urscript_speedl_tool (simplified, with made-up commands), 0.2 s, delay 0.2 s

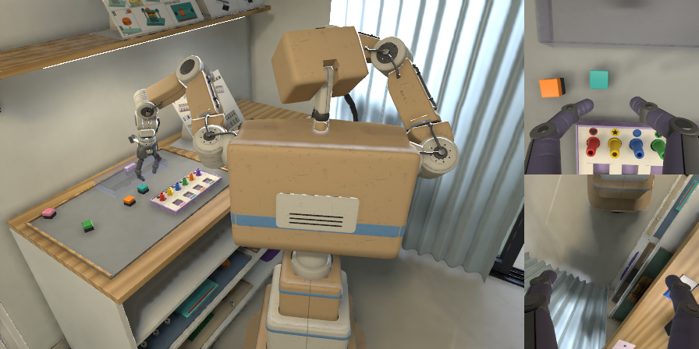R 244 520 1184, 0 100 0, -99 0 14, 126, tips 0 -74 146, 0 74 147. L -446 732 1169, -17 98 8, 48 1 88, 43, tips 0 30 146, 0 -29 147. Base. Camera 1600, -1 54 84, 100 2 0

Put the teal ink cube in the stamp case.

right: speedl(in_tool([-0.001, -0.002, 0.000, 0.00, 0.00, 0.00]), a=5)
right: rq_move(0)
right: set_thumb([0.000, 0.000, 0.000])
right: set_index([0.000, 0.000, 0.000])
left: speedl(in_tool([0.006, -0.007, -0.001, 0.00, -0.01, 0.03]), a=5)
left: rq_move(161)
left: set_thumb([0.000, 0.000, 0.000])
left: set_index([0.000, 0.000, 0.000])
set_base([0.000, 0.000, 0.00])
